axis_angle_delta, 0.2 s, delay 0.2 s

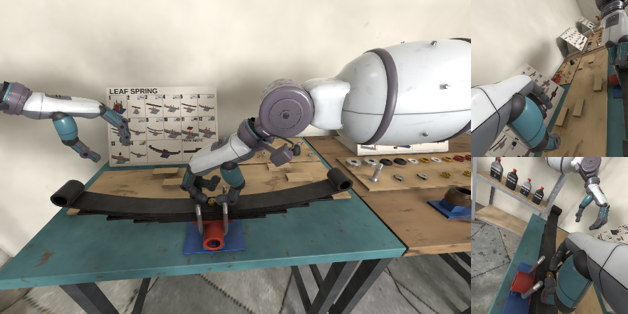R 573 25 98, 2 7 -100, 23 97 7, 6, tips 25 39 133, 26 77 136, 9 54 92. L 718 298 170, 17 -20 -97, -63 73 -26, 57, tips 21 -19 153, 30 -97 155, 6 -96 155. Base. Head -4 31. Camera 269 -6 396, 85 -6 -52, -7 -100 0

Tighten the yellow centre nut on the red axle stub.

right position: 0.0 0.1 -0.1; rotation: 0.00 0.02 1.00 17.5; gripper: 0.6; thumb: 0.0 0.0 0.0; index: 0.0 0.0 0.0; middle: -0.1 0.0 0.1
left position: 0.0 0.0 -0.1; gripper: 5.7; thumb: 0.0 0.0 0.0; index: 0.0 0.0 0.0; middle: 0.0 0.0 0.0
base: 0.0 0.0 0.0
